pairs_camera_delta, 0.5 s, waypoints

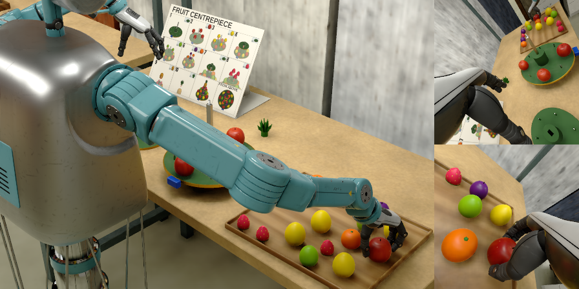R 378 241 1553, 2 86 51, 92 -22 34, 52, tips 15 12 124, 21 78 126, 4 79 125. L -226 -265 1947, 2 86 51, -98 -8 18, 96, tips 15 12 123, 21 -106 124, 4 -106 125. Base. Camera 1897, -2 -86 -51

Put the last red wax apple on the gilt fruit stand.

R: position x=-1 y=-22 z=-13 grip=-20 thumb thumb_x=+2 thumb_y=+30 thumb_z=-6 index index_x=-1 index_y=-18 index_z=-3 middle middle_x=+0 middle_y=-12 middle_z=-2 | L: position x=+0 y=+0 z=+0 rotation rx=+0.0 ry=-0.2 rz=-0.2 | base forward=+0 left=+1 turn_left=+0.0
